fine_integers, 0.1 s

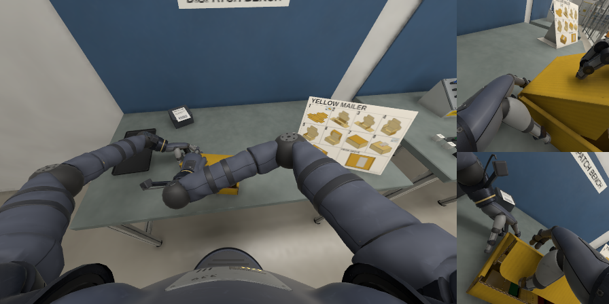R 454 131 136, 38 -3 -93, 92 -7 38, 69, tips 14 0 124, 24 85 126, 6 84 126, -10 40 66, -21 39 60. L 538 171 51, -52 -54 -67, -72 70 0, 96, tips 15 12 123, 23 -106 124, 7 -106 125, -10 -41 66, -21 -39 60. Base. Head 0 52. Camera 125 0 647, 62 0 -78, 0 -100 0
45367,13137,13594,20763,19284,3770,6933,1403,27,12427,2374,8530,12586,648,8390,12560,-978,4035,6602,-2124,3924,5980,53792,17148,5064,9105,-21495,4065,9600,1521,1191,12309,2323,-10616,12411,685,-10610,12535,-972,-4062,6649,-2128,-3889,5950,0,0,0,-10,8993

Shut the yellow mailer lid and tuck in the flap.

45864,13017,13324,20604,18949,4094,6951,1513,-195,12499,2374,8230,12586,648,8190,12560,-981,4037,6667,-2099,3924,6040,53754,17135,5021,9066,-21506,4056,9600,1556,1233,12338,2409,-10613,12468,679,-10630,12532,-974,-4064,6649,-2070,-3909,5895,6,2,-2,-14,8992
